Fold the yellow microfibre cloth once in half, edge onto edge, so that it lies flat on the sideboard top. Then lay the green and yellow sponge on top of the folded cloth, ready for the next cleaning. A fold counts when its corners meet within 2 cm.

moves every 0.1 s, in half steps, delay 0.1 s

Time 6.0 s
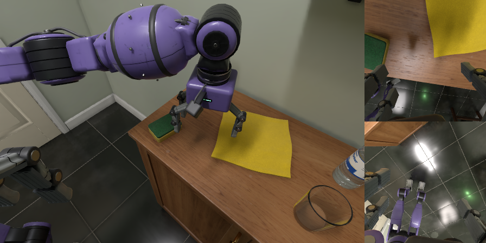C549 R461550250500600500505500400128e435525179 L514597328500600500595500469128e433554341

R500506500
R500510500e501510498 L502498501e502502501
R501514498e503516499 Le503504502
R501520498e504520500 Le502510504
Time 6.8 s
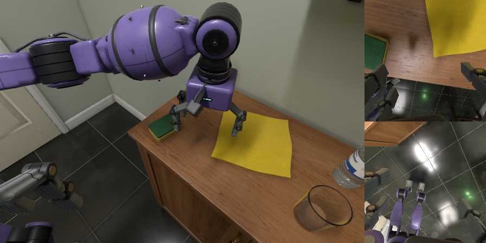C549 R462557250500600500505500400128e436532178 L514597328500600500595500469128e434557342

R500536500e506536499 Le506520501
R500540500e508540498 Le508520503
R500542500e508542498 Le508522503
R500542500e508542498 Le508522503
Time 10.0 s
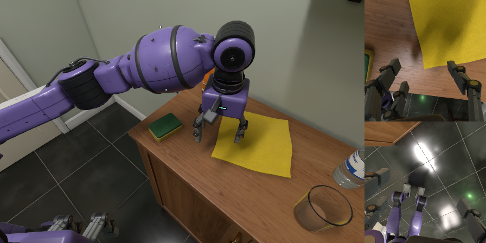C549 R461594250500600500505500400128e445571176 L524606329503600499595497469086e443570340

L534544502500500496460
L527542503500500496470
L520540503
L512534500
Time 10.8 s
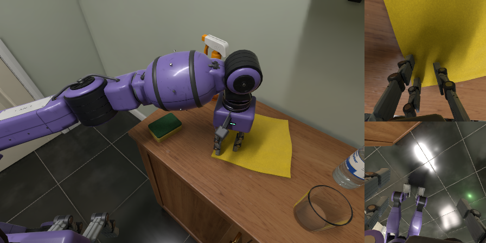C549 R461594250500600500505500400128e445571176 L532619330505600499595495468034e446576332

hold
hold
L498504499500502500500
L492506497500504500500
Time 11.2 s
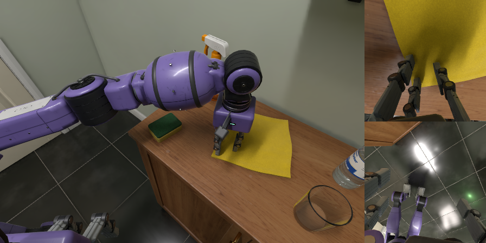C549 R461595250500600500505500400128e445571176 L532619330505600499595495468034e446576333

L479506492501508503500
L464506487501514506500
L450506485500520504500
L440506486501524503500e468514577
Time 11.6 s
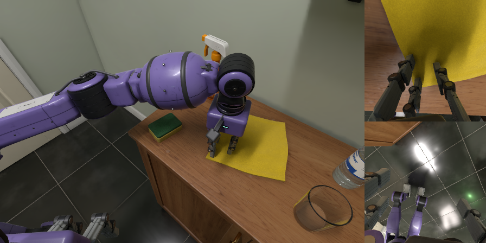C549 R461595250500600500505500400128e445571176 L525619327503600499591497458033e443579344

L435504490499524502500e465510575
L435504490499524502500e467510564
L438506494498524503500e468510555
L439504495498524503500
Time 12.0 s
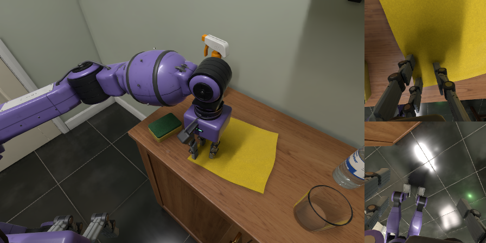C549 R461595250500600500505500400128e445571176 L511619325503600499582497443033e435581358

L446504499498520503500
L453504499499516502500
L469504500499512502500
hold
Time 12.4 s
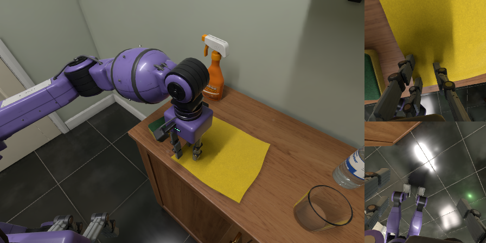C549 R461594250500600500505500400128e445571176 L502619325503600499574497433033e430582366

L497506501
hold
hold
L494504501501504503500
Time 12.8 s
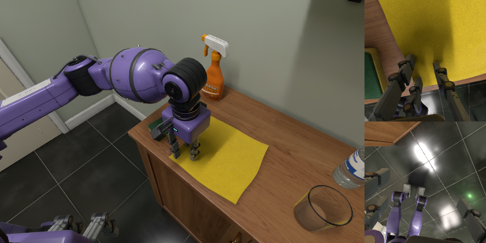C549 R461595250500600500505500400128e445571176 L502619325503600498574497433033e430582366

L492504502501512503500
L493494500500510500500
L494482501
L501470510
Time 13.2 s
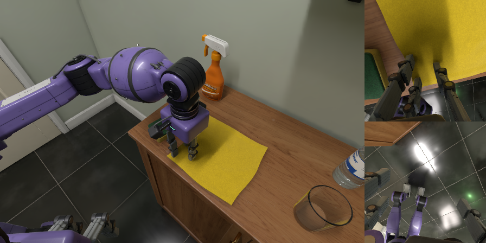C549 R461595250500600500505500400128e445571176 L500618325502600499570498429034e429581366

L505464522498498499500
L510472541497496498500
L514484561497494498500
L514504565498494499500
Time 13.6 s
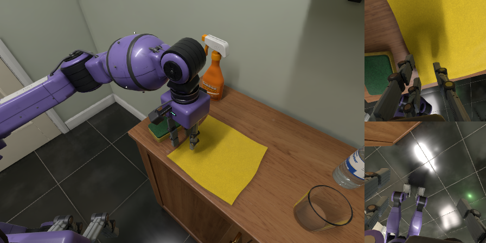C549 R461595250500600500505500400128e445571176 L502612334503600497572495431034e428579368

L511524554498496499500e484502518
L507534535499496497500
L504536519499494497500
L502530508
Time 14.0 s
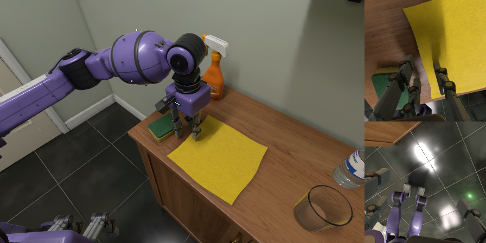C549 R461595250500600500505500400128e445571176 L504618342505600496574494433034e425581371

L501520503
L500508500
hold
hold
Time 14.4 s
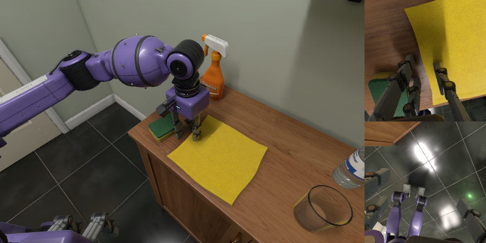C549 R461595250500600500505500400128e445571176 L504620342505600496575493434034e424582372

L504506498500500500484
L508506495500500500473
L510506492
L511508490
L511508490
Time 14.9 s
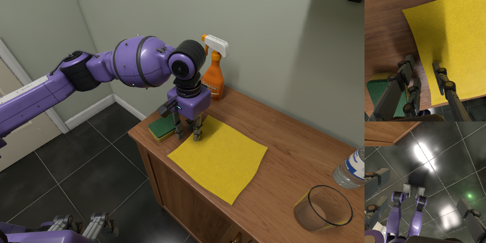C549 R461595250500600500505500400128e445571176 L505620342505600496575493434034e425582371

L511508490
hold
hold
hold
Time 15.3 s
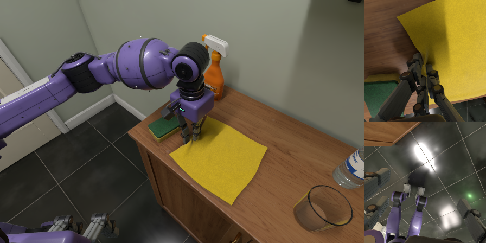C549 R461595250500600500505500400128e445571176 L507620340505600495574493434004e427582369

hold
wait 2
L501502498506496506500
L501500498511494512500
L502498497512494515500
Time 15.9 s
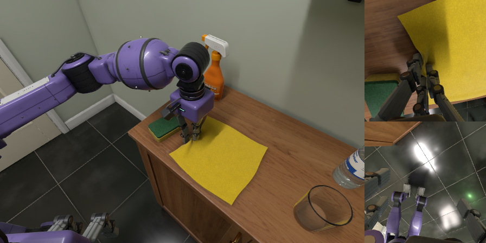C549 R461595250500600500505500400128e445571176 L507620340503600498576497435004e429582367

L502496497514494516500e527480460
L505492496519496519500e535462444
L507486493526498523500e543458423
L509482489530500524500e546458408
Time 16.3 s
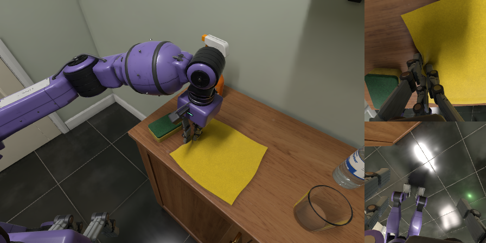C549 R461595250500600500505500400128e445571176 L507619340491599508577512438004e434577359

L509482489531500522500e544458400
L509480489528498520500e538464394
L509482489526498519500e535472380
L515480488521500511500e528484388
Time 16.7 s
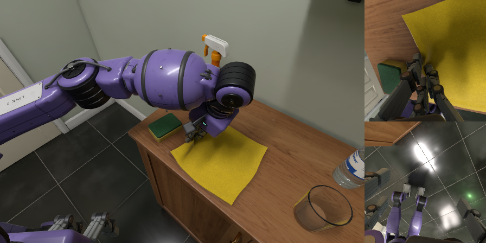C549 R461594250500600500505500400128e445571176 L509615338474593528574537444004e443569338

L520474484510500499500e516494425
L523480482498502492500e507498455
L530486479491502487500
L528486478492502486500
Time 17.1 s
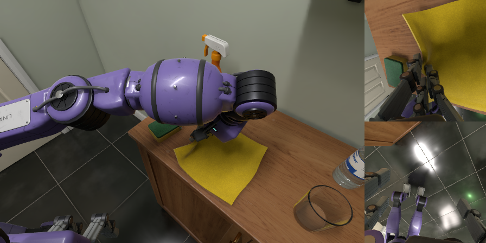C549 R462595250500600500505500400128e445571176 L514611334473590534573542447004e448567318

L513494487495502492500
hold
hold
hold
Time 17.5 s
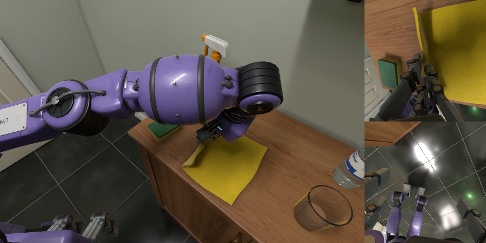C549 R461595250500600500505500400128e445571176 L517609331477592531575537445004e448567317

hold
hold
hold
hold
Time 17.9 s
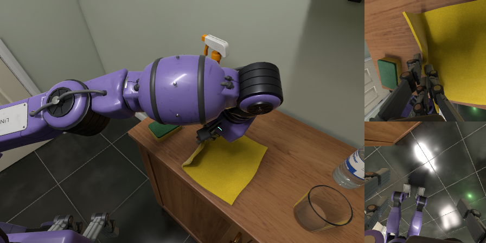C549 R461595250500600500505500400128e445571176 L517609331477592531575537445004e448567317

hold
hold
hold
hold
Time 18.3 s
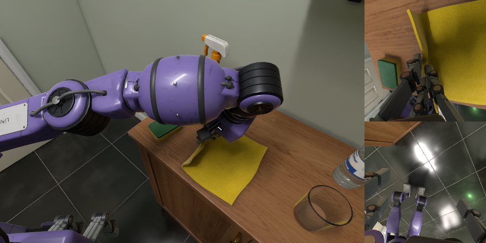C549 R461595250500600500505500400128e445571176 L517609331477592531575537445004e448567317

L519500481492502490500
L537498464484502480500
L545502458482504477500
L545510458482504477500
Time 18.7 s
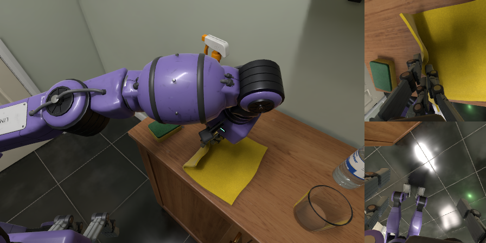C549 R461595250500600500505500400128e445571176 L520609328484595526577528442004e447566316

L544518459482504477500
L546522460482504477500
L546522460481504478500
L543520461482502479500
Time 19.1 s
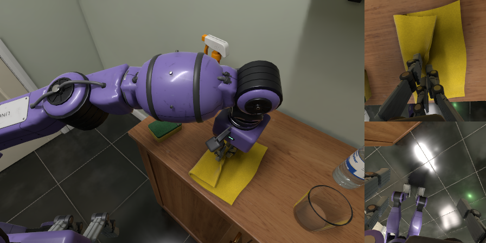C549 R461595250500600500505500400128e445571176 L531613318503599511578505437004e447566321

L528512475490502486500
L510504492
hold
L502500501498500499500
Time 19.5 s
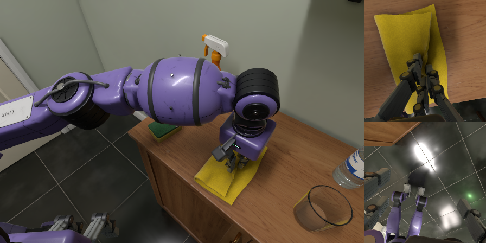C549 R461595250500600500505500400128e445571176 L536615313511599505577495436004e447567323

hold
hold
hold
hold
L514506492498494496500
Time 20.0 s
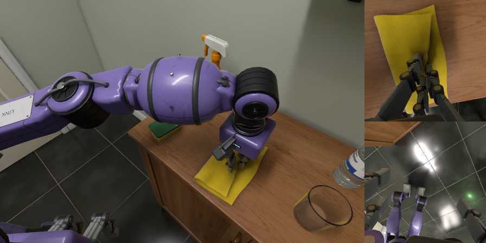C549 R461595250500600500505500400128e445571176 L536615313511599504577494436004e447567323

L527510484496490495522
L521506485498492496500
L510498492
L504492500499500497500
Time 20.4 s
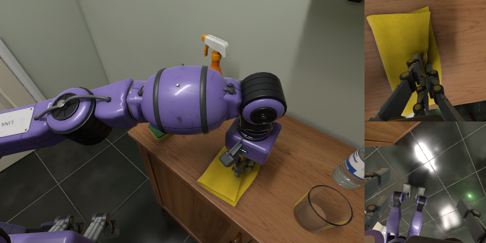C549 R462595250500600500505500400128e445571176 L540616311514599503580491441006e449570313

L504492498
L504496498
Le499496506
Re498498499 L500500500500500500500
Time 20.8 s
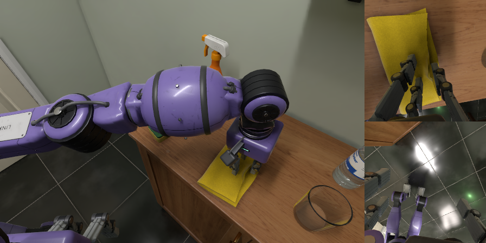C549 R461595249500600500505500400128e446572177 L541615310515599502579489440026e449570311

Le496498510
Re497492501 L499498497
Le497502508
Re497492498 L501498498
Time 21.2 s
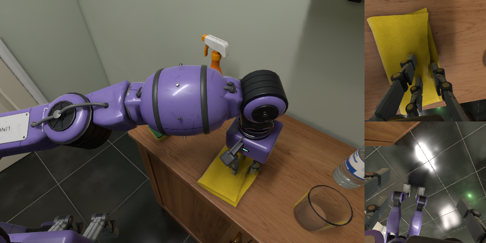C549 R462594250500600500505500400128e445571176 L541615310515599502580489440026e449570312

hold
L501496498
hold
L502500501
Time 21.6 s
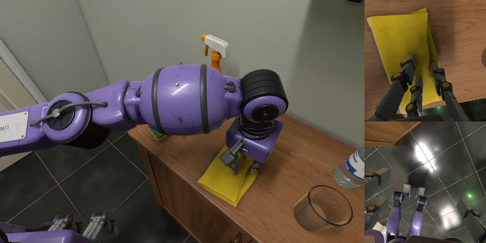C549 R461595250500600500505500400128e445571176 L540615311515599502580489440026e449570311

Le497500512
hold
hold
L485476502496510502529
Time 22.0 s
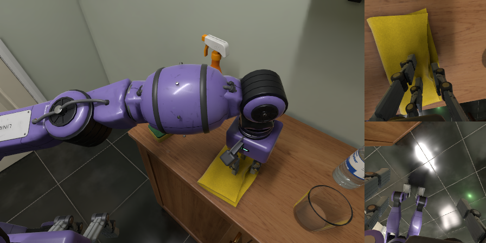C549 R462595250500600500505500400128e445571176 L541615311515599502580489440026e449570313

L469458504496526507500
L476466508500554504500
L491490499506580501500
L500504500510590499500
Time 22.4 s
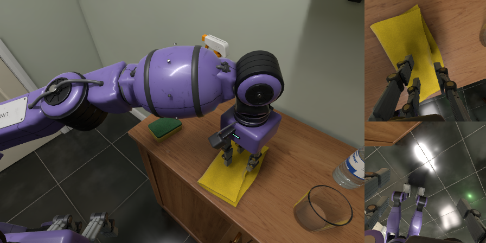C549 R461594250500600500505500400128e445571176 L536609311512599498559491419045e447565319

L500502500512592500500
L499498502512592500500
L499500497511592497500
L500502500511592497500
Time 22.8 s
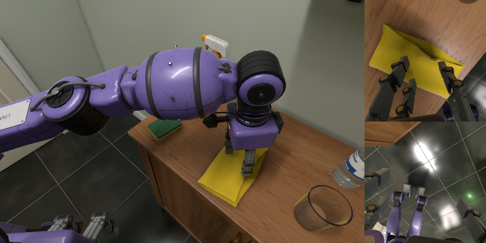C549 R461595249500600500505500400128e445571176 L536609311512599498484500401055e447566319

L501502503510588499500
L501518498506566501500
L501534498504540505500
L501538503502518504500
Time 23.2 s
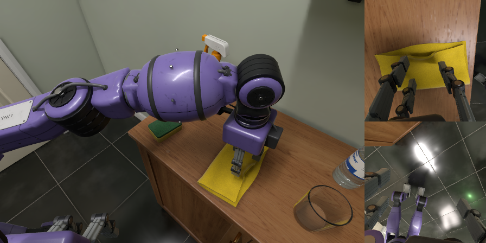C549 R461595249500600500505500400128e445571176 L536612311510599498440504420055e448567318

L501530498501506503500
L499518502
L499512497
hold
